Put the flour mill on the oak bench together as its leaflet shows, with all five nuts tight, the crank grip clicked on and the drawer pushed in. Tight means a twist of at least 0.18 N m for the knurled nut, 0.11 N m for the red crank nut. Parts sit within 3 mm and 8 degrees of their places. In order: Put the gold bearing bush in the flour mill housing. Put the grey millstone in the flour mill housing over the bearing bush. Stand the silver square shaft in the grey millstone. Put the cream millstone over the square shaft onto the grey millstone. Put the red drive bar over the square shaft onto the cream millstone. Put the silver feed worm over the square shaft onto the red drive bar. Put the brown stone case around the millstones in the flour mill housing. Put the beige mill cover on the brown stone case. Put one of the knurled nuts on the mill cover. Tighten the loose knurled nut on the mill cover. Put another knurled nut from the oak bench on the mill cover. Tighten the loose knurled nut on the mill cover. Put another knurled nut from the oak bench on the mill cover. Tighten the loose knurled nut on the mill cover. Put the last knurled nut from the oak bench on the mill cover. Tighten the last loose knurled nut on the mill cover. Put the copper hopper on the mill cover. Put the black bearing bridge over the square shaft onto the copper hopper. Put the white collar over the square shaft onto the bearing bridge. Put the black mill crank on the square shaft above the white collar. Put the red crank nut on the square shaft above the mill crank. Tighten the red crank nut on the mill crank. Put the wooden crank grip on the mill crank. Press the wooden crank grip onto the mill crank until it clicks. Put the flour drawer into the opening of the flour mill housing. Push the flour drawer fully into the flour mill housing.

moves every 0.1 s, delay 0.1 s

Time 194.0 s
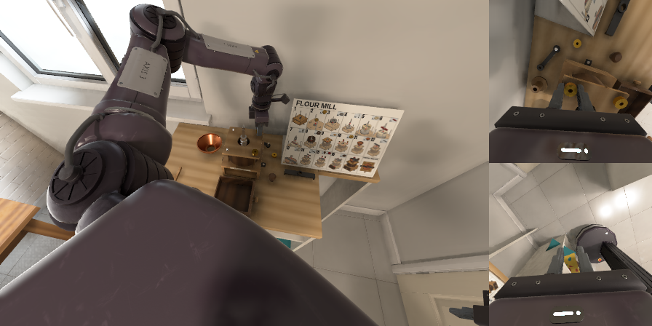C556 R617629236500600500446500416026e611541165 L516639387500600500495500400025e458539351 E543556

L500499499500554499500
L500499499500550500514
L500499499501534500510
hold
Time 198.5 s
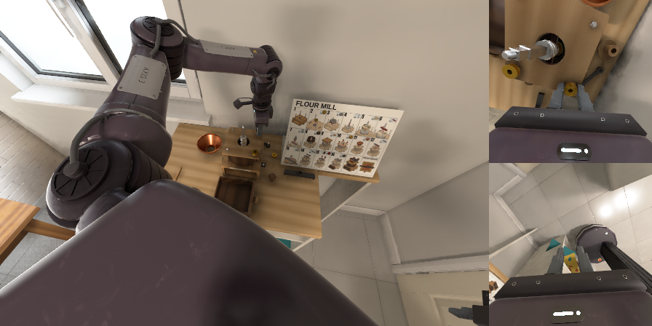C556 R616630236500600500446500416026e611541165 L516639387500600500514500599025e457542351 E543556

L499499499500550500500
L499499499500550500500e504498500
L500499499500550500500
L500499499500550500500e504503501
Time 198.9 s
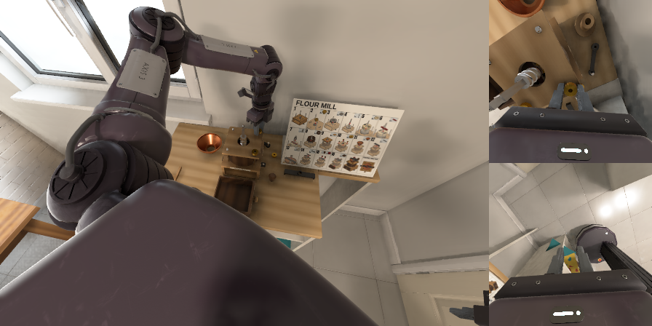C556 R616629236500600500446500416026e611541165 L516639387500600500573500568025e457539351 E543556

L500499499500550500500
L499499499500550500500e503500500
L499499499500551500500
L500499499501551500500e502500500
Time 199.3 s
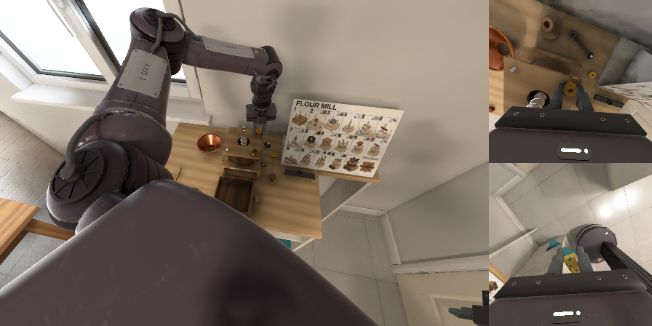C556 R617629236500600500446500416026e612541165 L516639387500600500600500498025e458539351 E543556

L500499499501550500500
L500499499500550500500e505503501
L500499499500550500500
L500499499500550500500e502501500
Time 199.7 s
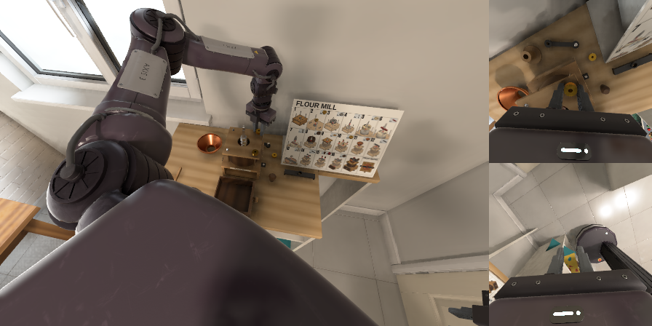C556 R617630236500600500446500416026e612541165 L516640387500600500562500422025e458540351 E543556

L500499499500551500500
L500499499500551500500e504500500
L500499499500550500500e503504501
L500499499500550500500
